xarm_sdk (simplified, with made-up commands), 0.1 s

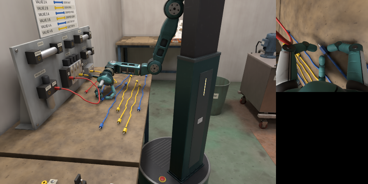R 192 428 812, -42 52 -74, 47 -58 -67, 32, tips 0 -24 136, 21 12 136, -21 12 136. Base. Camera -690 864 1290, 71 -56 -42, -62 -78 -2
arm.set_servo_cartesian([192.4, 428.1, 812.4, -138.0, -0.1, 39.1])
arm.set_gripper_position(184)
arm.move_thumb(0.0, -23.8, 136.2)
arm.move_index(21.4, 12.4, 136.4)
arm.move_middle(-21.0, 12.1, 136.2)
base.move(0.0, 0.0, 0.0)

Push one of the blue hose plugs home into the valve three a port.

arm.set_servo_cartesian([192.4, 428.2, 814.4, -137.9, 0.0, 39.1])
arm.set_gripper_position(183)
arm.move_thumb(0.0, -24.6, 136.3)
arm.move_index(21.4, 12.5, 136.5)
arm.move_middle(-21.8, 12.3, 136.5)
base.move(-0.2, 0.0, 0.0)
